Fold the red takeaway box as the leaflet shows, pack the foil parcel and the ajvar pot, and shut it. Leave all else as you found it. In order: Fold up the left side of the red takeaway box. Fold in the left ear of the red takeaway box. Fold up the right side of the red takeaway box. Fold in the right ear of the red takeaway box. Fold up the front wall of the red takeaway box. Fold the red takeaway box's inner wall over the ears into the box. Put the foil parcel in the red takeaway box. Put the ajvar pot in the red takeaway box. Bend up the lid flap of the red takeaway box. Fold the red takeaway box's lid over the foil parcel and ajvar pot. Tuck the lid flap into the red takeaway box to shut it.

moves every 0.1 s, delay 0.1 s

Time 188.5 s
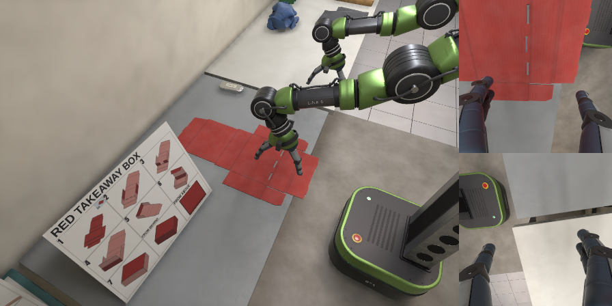C550 R606683502500600500414500551126t500425646i512574647m488574647e667597485 L543683397500600500586500449126t500575645i512426647m488426647e604591387

R501500500 L501500500
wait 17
R500500500501501501500t500501500i500499500m500499500 L501501501500499501500t500499500i500501500m500501500
R494497501505509503500t500509500i500491500m500491500 L500502508501491505500t500491500i500509500m500509500
R488494502509518505500t500512500i500488500m500488500 L500503516502482509500t500488500i500512500m500512500
R484490501511526507500t500511500i500489500m500489500 L501502523503475511500t500489500i500511500m500511500
R484486500512529508500t500510499i500490499m500490499 L503500525504472512500t500489500i500511500m500511500
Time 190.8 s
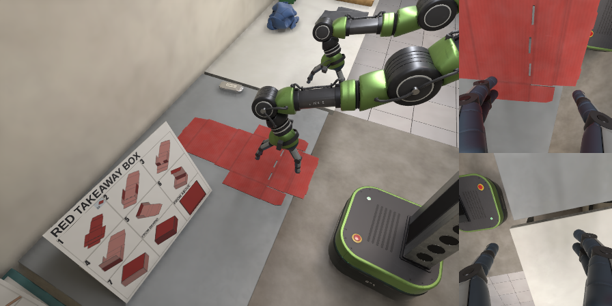C550 R604682503498600504418496557115t500433646i512565647m488565647e668598485 L542684399496600501590504456116t500567646i512434647m488434647e606593387

R485484499510531508500t500511500i500489500m500489500 L507498525504470510500t500489500i500511500m500511500
R488483497509531508500t500511500i500489500m500489500 L510496525505470509500t500489500i500511500m500511500
R490481495507532508500t500504500i500497500m500497500 L514493525506469507500t500489500i500511500m500511500
R492480492505533507500t500515500i500488500m500488500 L518491525507469505500t500489497i500511496m500511496
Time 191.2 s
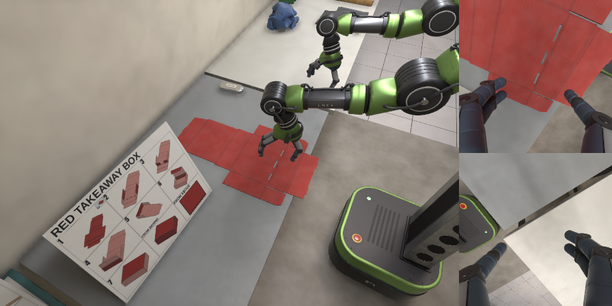C550 R598677503493598518442481579089t500446646i512552647m488552647e672601482 L543683407484599501598516487089t500554646i512447647m488447647e615600386

R494478489503533507500t500502500i500499500m500499500 L523488523507469502500t500489493i500511492m500511492
R497477486500533506500t500515499i500488500m500488500 L528486523508469500500t500488487i500513486m500513486
R499477483498533506500t500496500i500502500m500502500 L533483523509469498500t500492495i500503500m500503500
R501476480496533505500 L538480523509470495500t500487497i500508499m500508499
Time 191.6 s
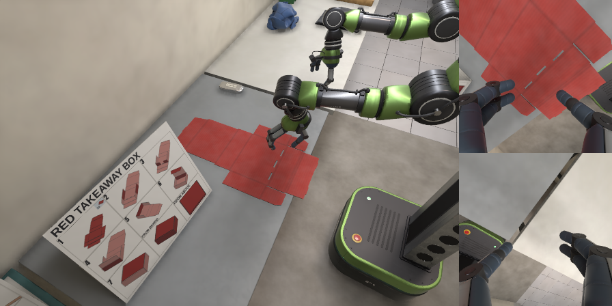C550 R596670500494597525476474593074t500455646i512546647m488546647e678605479 L549680415479598501595520523059t500539639i512463639m488463639e625607384

R503475477494533505500 L543476524510471492500t500497494i500503494m500503494
R504473474492533504500 L548473524510471490500t500493497i500507496m500507496
R506472470490532503500 L554470524510473487500t500486494i500511496m500511496
R507470467488531503500 L558468523510474485500t500502499i500497500m500497500
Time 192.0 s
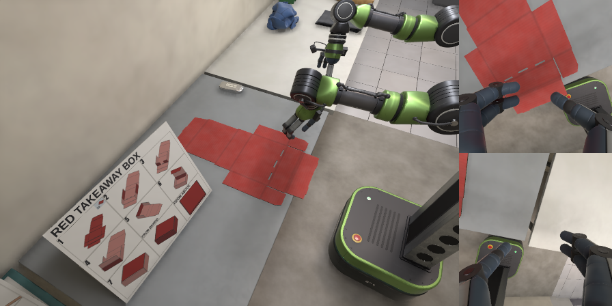C550 R596662493498598522513479597079t500451646i512547647m488547647e683608477 L562672423485599505583510554044t500531633i512469634m488469634e637612382

R509469464486530502500 L561465520510477483500t500496493i500505494m500505494
R509469464485528501500 L562463517510480482500t500510498i500494496m500494496
R507477473488520501500 L563461515509483481500
R505487484 L560462513508486481500
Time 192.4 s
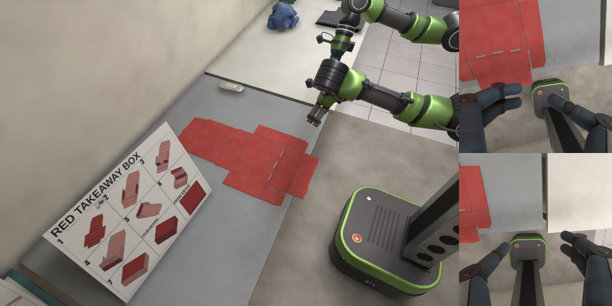C550 R598652482500600508545493589080t500451646i512548647m488548647e689611474 L581661430499599513565491575036t500526628i512473631m488473631e650616378

L544472509506490486500
hold
R501500499499501500500 L510495502
hold
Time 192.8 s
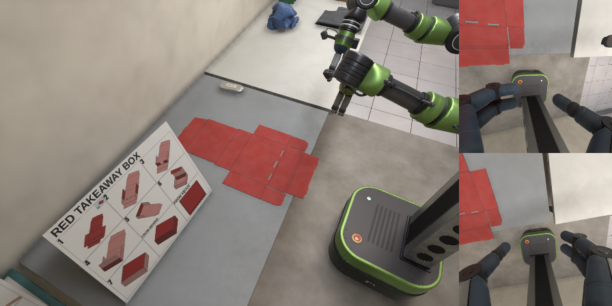C550 R599648478500600502554498584080t500451646i512548647m488548647e691612474 L597651433512597521552475581048t500533629i512468630m488468630e659617375

hold
R501501500
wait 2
R501502500 L501501499
hold
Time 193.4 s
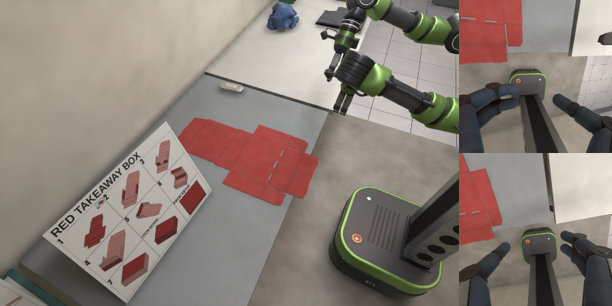C550 R599649478500600501554499584080t500451646i512548647m488548647e691612474 L597651434514597522552474582048t500533629i512468630m488468630e659617375

hold
R502501500
hold
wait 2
B502503501
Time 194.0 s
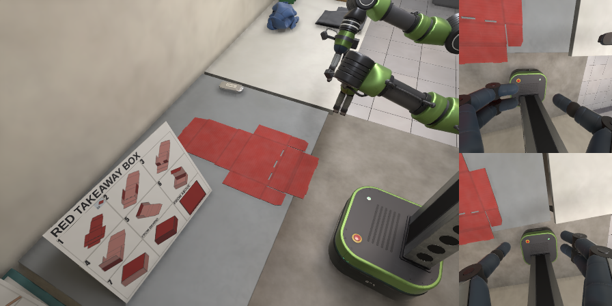C550 R599649478500600501554499584080t500451646i512548647m488548647e691612474 L597651433514597522552474582048t500533629i512468630m488468630e659617374

B509511502
B518523505
B526535507
B532543509
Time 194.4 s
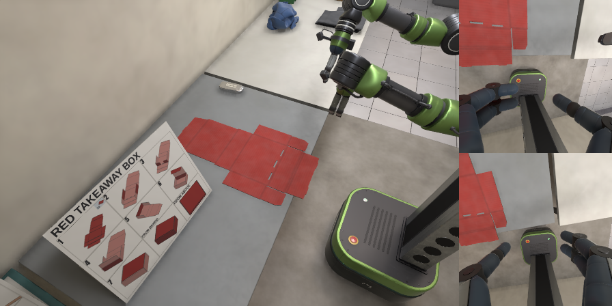C550 R593648474500600501553500585080t500451646i512548647m488548647e685612471 L591650430513597522551475582048t500533629i512468630m488468630e654617372

B535547510
B535547510
B532543509
B527535507
